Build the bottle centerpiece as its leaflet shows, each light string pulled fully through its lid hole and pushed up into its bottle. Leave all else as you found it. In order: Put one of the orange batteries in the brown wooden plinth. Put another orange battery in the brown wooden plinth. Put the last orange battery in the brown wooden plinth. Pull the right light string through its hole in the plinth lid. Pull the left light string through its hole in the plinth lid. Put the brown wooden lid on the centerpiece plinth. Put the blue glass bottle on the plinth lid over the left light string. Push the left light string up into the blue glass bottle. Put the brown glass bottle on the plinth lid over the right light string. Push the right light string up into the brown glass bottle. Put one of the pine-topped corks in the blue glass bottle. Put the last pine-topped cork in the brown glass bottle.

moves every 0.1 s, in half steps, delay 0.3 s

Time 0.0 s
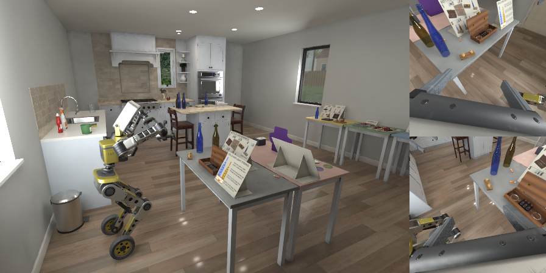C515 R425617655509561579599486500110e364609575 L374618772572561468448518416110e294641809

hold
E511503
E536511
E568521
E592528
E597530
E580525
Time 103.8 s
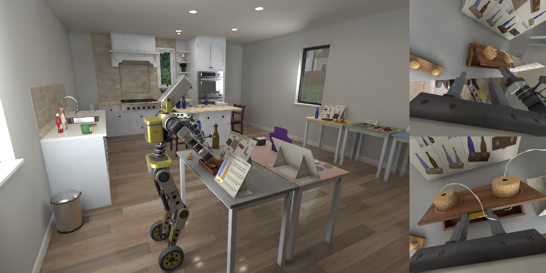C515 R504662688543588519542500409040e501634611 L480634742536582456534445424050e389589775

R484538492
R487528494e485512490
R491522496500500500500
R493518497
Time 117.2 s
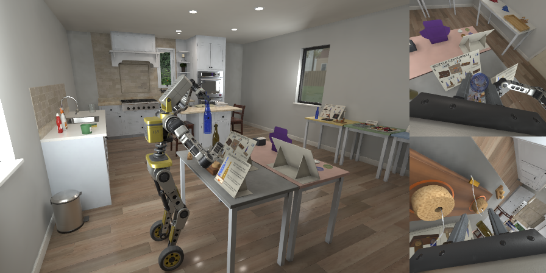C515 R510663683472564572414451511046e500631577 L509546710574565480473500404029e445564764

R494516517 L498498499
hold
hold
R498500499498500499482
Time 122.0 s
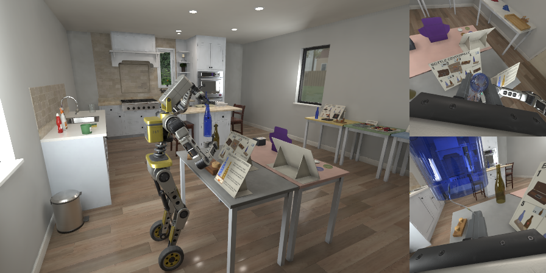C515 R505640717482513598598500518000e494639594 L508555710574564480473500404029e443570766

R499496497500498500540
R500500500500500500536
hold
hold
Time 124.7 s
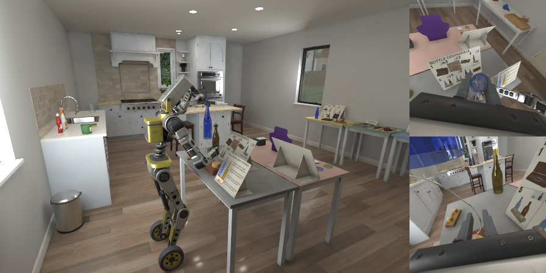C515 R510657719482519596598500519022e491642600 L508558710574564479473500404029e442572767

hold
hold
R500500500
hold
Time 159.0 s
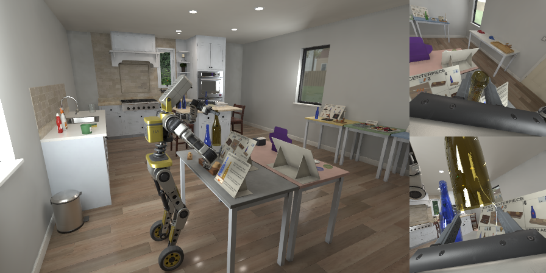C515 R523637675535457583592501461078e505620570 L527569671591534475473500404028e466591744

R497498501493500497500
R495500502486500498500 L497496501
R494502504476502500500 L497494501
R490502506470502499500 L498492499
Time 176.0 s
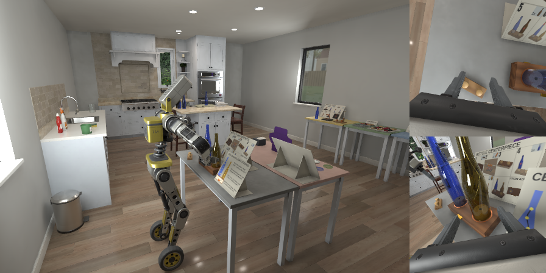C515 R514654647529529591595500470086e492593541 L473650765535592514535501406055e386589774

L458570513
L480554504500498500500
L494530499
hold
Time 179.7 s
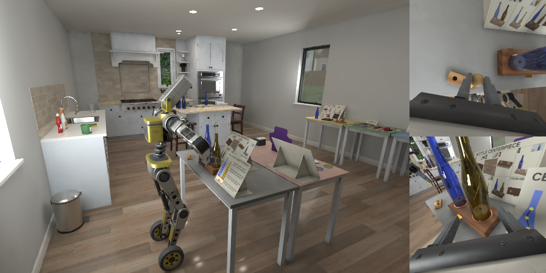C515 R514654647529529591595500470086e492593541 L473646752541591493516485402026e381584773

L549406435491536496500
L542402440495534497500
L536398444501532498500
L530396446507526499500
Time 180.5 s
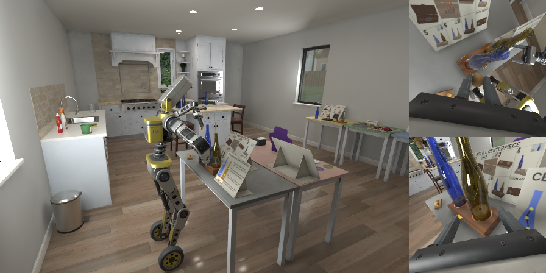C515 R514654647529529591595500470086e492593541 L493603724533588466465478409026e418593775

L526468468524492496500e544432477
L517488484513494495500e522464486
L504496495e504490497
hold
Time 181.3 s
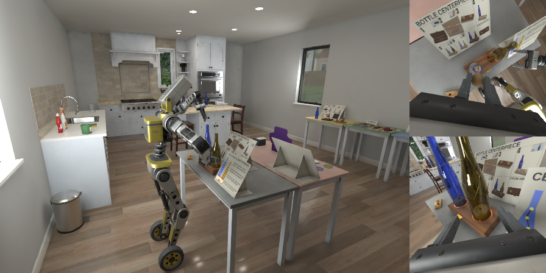C515 R514654647529529591595500470086e492593541 L499585713535593487465500406026e441572768

L500502500
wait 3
L519510493
L537520487
L532526489
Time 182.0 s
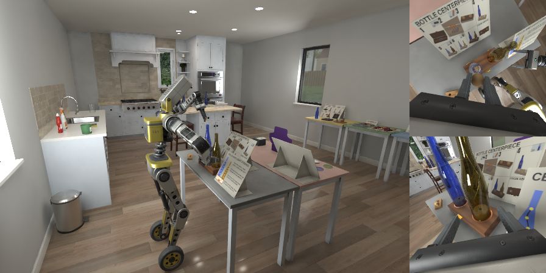C515 R514654647529529591595500470086e492593541 L499585713535593487465500406026e441573768

L513526495
L503516499
hold
hold
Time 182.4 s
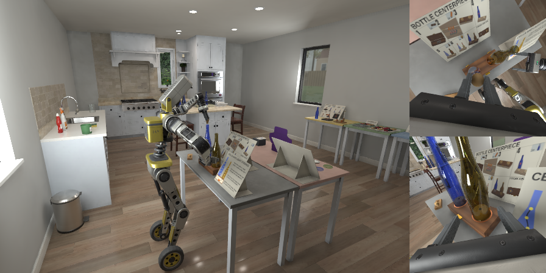C515 R514654647529529591595500470086e492593541 L505590711535593487465500406026e445574766

hold
L499504502
L500510500
L500512500
L500512500
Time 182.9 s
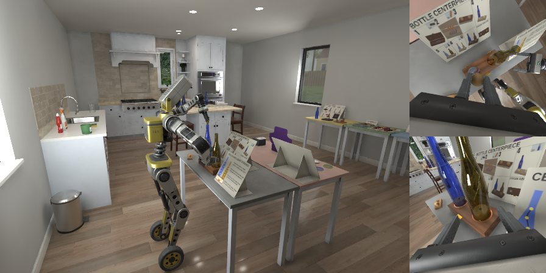C515 R514654647529529591595500470086e492593541 L505591711535593487465500406026e445575766

L500512500
L500512500
L500510500
L500510500
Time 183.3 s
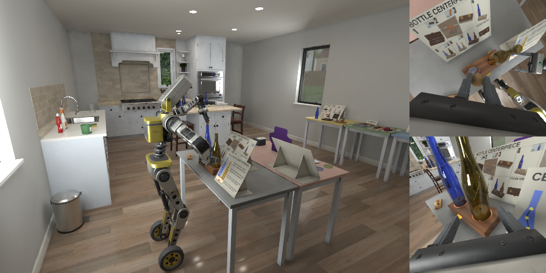C515 R514654647529529591595500470086e492593541 L505594711535593487465500406026e444577766

L498512499
L498512499
L500512500
L500516500
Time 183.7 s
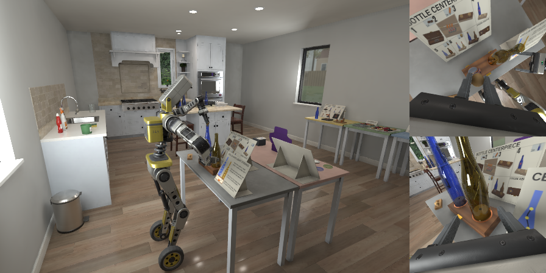C515 R514654647529529591595500470086e492593541 L505596711535593487465500406026e444578767

L498518499
L502500501499500502500
L500500500
hold
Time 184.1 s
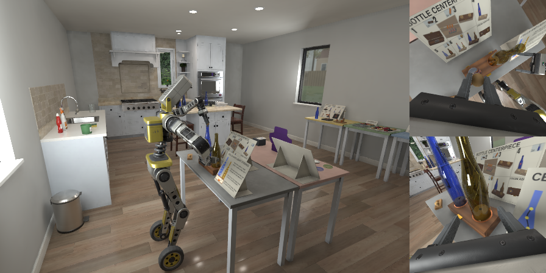C515 R513654647529529591595500470086e492593541 L505597711537592487466501406026e443579767

hold
hold
hold
L500500500499500502524
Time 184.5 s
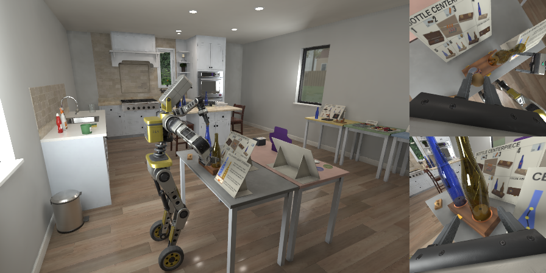C515 R514654647529529591595500470086e492593541 L505597711536592488466501406026e443579767

hold
L500500500499500502500
hold
L497494501
L492468503
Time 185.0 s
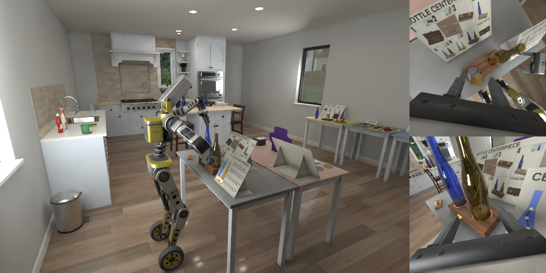C515 R514654647529529591595500470086e492593541 L505597711536593487466500406050e443579767

L484450510498498499500
L466466526492490498504
L452500546485480499500
L448544557480474499500
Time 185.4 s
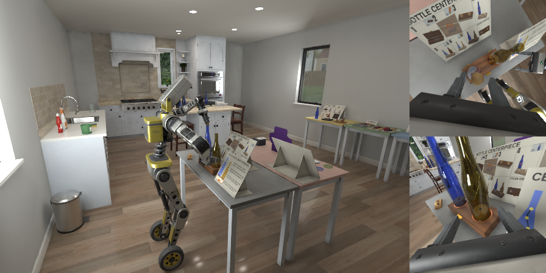C515 R514654647529529591595500470086e492593541 L504592711535593487466500406050e443576767

L451578561480472499500
L455594558481474502500
L458598555483476503500
L459600554487476505503
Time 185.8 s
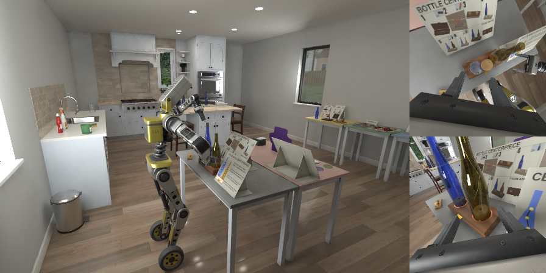C515 R514654647529529591595500470086e492593541 L495593720538591483478491403054e430580773

L460602552490476506500
L458602551492478507500
L456602550497480507497
L453602548503482508500
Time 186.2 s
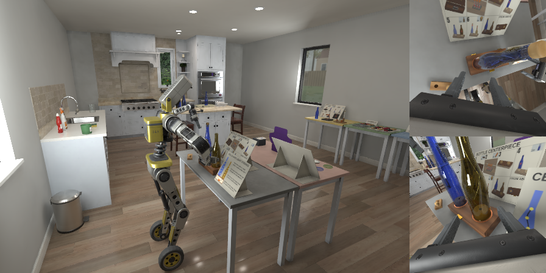C515 R514654647529529591595500470086e492593541 L486615733540589479498478403056e403588777

L448602544506484507500
L444602540510488507500
L438600533516492508500
L433596519523500507500
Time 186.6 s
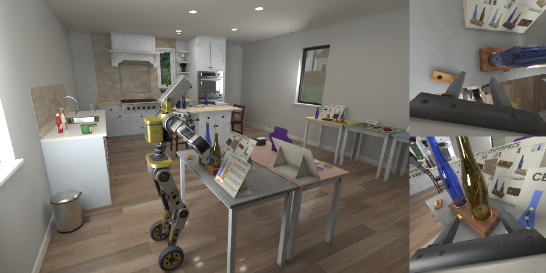C515 R514654647529529591595500470086e492593541 L476638744538591482514476404054e386586775

L436586505526506501500
L451568492523508498500
L470548488517506497500
L489524490510504498500
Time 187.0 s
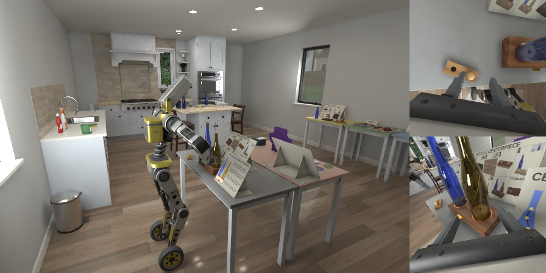C515 R514654647529529591595500470086e492593541 L463660751534594495521488403054e379583773

L497508496
hold
hold
L513522502500498500500
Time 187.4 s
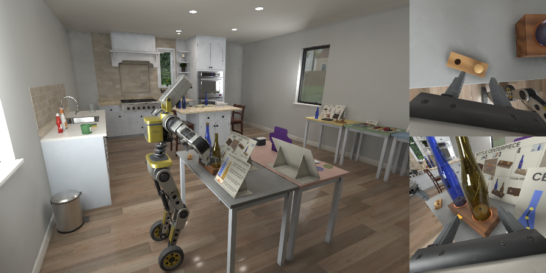C515 R514654647529529591595500470086e492593541 L455671749536593506516500401054e379584772

L523544502499498497503
L523550502
L519544502500500500489e527532504
L516538503
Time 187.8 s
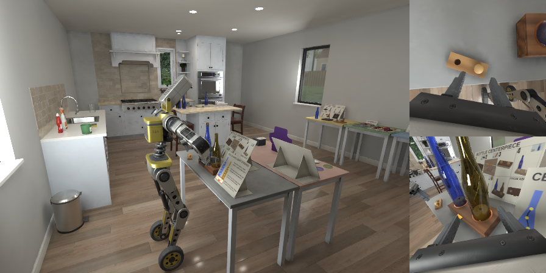C515 R514654647529529591595500470086e492593541 L457675749536593506517500401056e381589773

L514530502
L506518501
hold
hold
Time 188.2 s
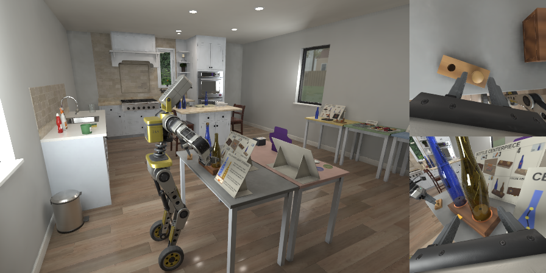C515 R514654647529529591595500470086e492593541 L461684750536593506517500401046e386595773

L498500499500500500460
L500500500500500500460
L500500500500500500472
hold
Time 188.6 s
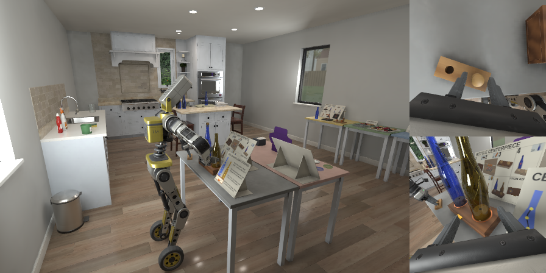C515 R514654647529529591595500470086e492593541 L462686750537593506517500401044e387596773

hold
hold
L500486500
L500470500
L500452500
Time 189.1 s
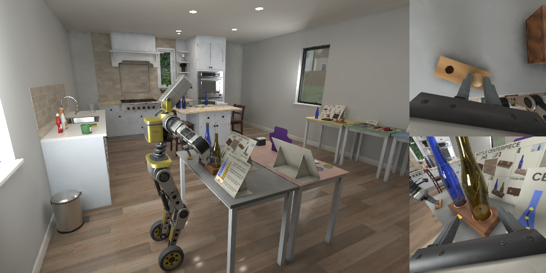C515 R514654647529529591595500470086e492593541 L462686750537593506516500401026e387596773

L501438503
L510422507498502499500
L525408512497506496500
L542402513497510496500
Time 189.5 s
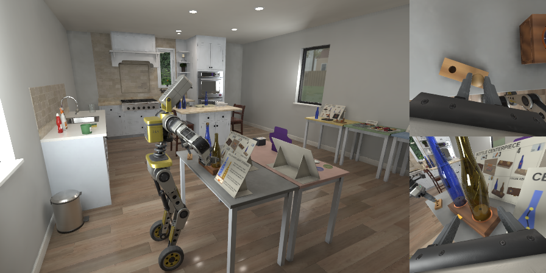C515 R514654647529529591595500470086e492593541 L461676750537593506517500401026e384590773

L558404514497512496500
L567406508495512496500
L573408499495510496500
L576408490495510496500
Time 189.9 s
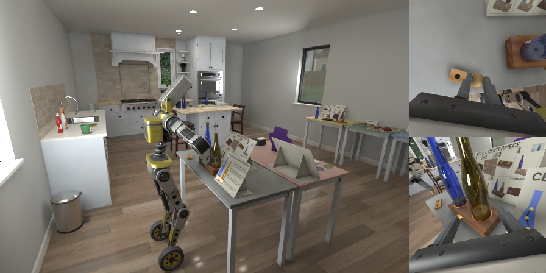C515 R514654647529529591595500470086e492593541 L470655753539592502510498401026e383585774

L577410483498510495500
L576412476498508495500
L573414468498508495500
L572416461500506496500e595498501
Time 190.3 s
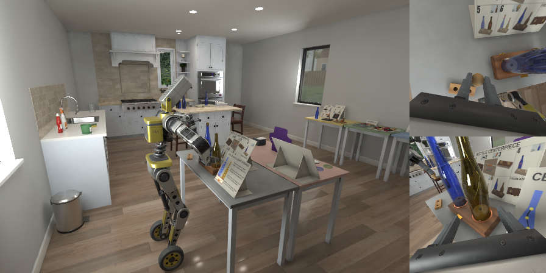C515 R514654647529529591595500470086e492593541 L487634751542591496502494400026e395589776

L571418454500504496500e600488494
L566420445499504497500
L561422436501506498500
L556426429
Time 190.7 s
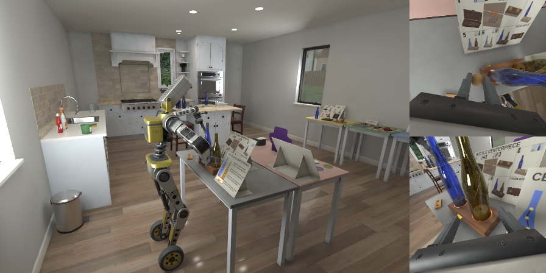C515 R514654647529529591595500470086e492593541 L502615742545589493497494400026e416589776

L553430421501502498500
L546438413501502498500
L538444407503502499500
L528452400504502502500
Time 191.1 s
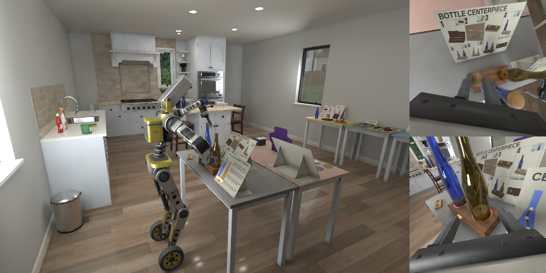C515 R514654647529529591595500470086e492593541 L515599726545589492493494400026e439583769

L518464391503502504500
L508478386505502504500
L497492386505502504500e556462434
L487510392504502506500e541460442
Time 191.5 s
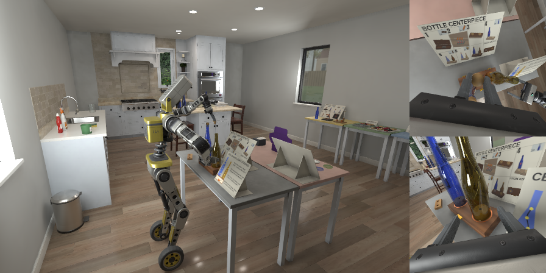C515 R514654647529529591595500470086e492593541 L521589707544589493492496400026e453576760

L480524402503502508500e535474446
L484534426501500507500e527494457
L490538451500500504500
L495524478
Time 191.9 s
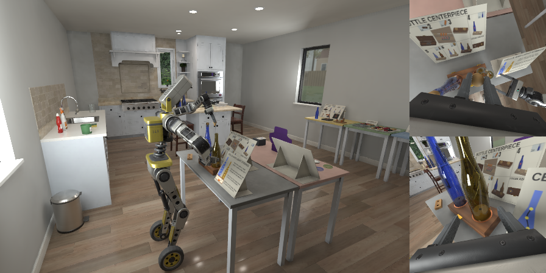C515 R514654647529529591595500470086e492593541 L519589682540591496491500400026e465568745

hold
hold
L500500500
L503502499
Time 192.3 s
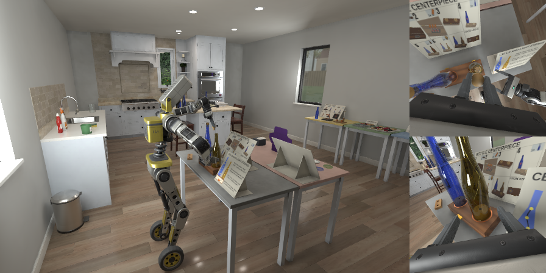C515 R514654647529529591595500470086e492593541 L517595673538593496491500400026e470568738

L521510499
L537518496
L531526495
L514526498
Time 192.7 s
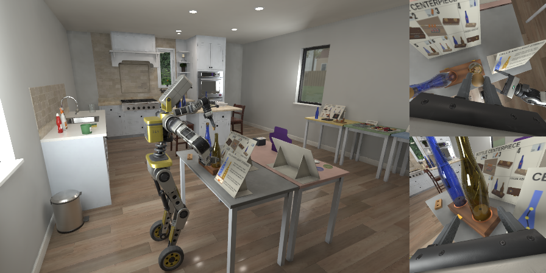C515 R514654647529529591595500470086e492593541 L518595673538593496491500400026e470568738

L504516502
hold
hold
hold
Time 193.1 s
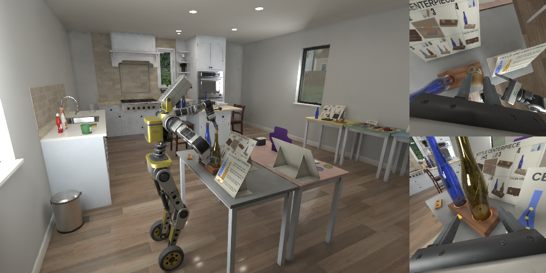C515 R514654647529529591595500470086e492593541 L523601673537593496491500400026e471571736

hold
hold
L500498500
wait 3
L498502499
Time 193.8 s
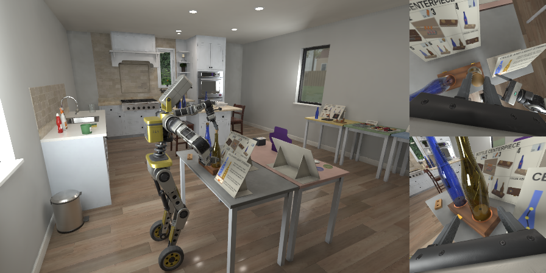C515 R514654647529529591595500470086e492593541 L523600673538593496491500400026e471571736

L498508499
L500512500
L502512501
L500510500
L500512500
L500512500
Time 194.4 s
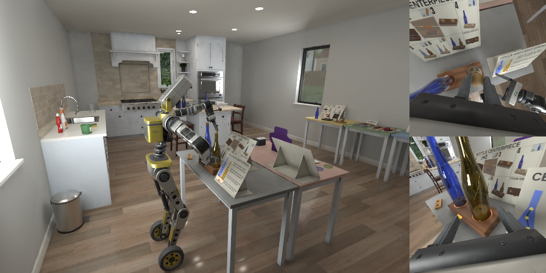C515 R514654647529529591595500470086e492593541 L523602673538593496491500400026e471572736

L502512501
L502512501
L500512500
L500510500
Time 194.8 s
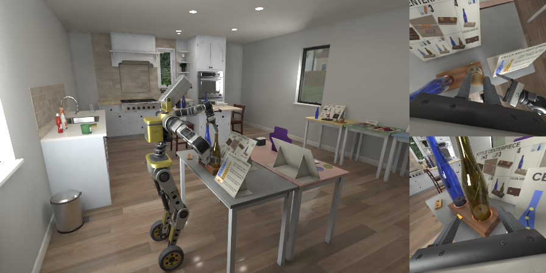C515 R514654647529529591595500470086e492593541 L523605673537593496491500400026e471573737

L500510500
L500514500
L502514501
hold
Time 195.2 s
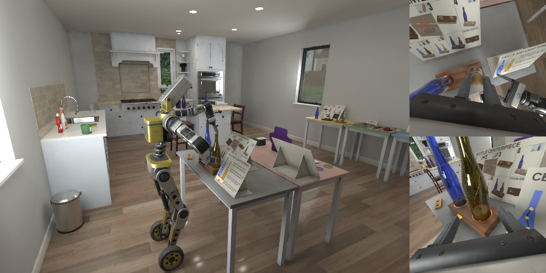C515 R514654647529529591595500470086e492593541 L523606673538592496491499400026e471574737

hold
L502502501
hold
hold
hold
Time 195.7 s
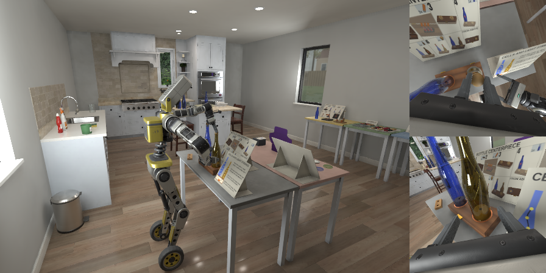C515 R513654647529529591595500470086e492593541 L523606673538592496491499400026e471574737

hold
hold
L500502500502500501524
hold
hold
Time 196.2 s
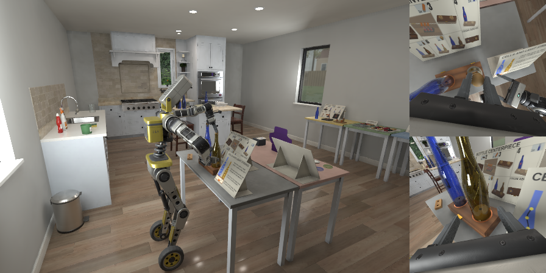C515 R514654647529529591595500470086e492593541 L523606673538593496491499400026e471574737

hold
L498486499
L493462501
L490444506500500500511
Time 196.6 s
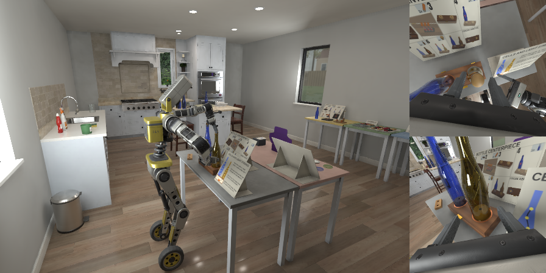C515 R514654647529529591595500470086e492593541 L523607673537593497491500400050e471574737

L493438519498500499500
L495434538499500497514
L498428556
L499424564500500496504
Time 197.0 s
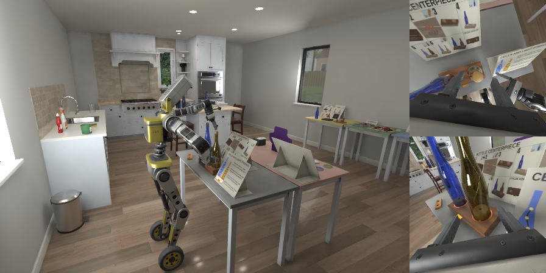C515 R514654647529529591595500470086e492593541 L521596674538593496491500400061e470569738

L499424562499500493500
L498442546e474464523
L499472520e484474510
L501494503
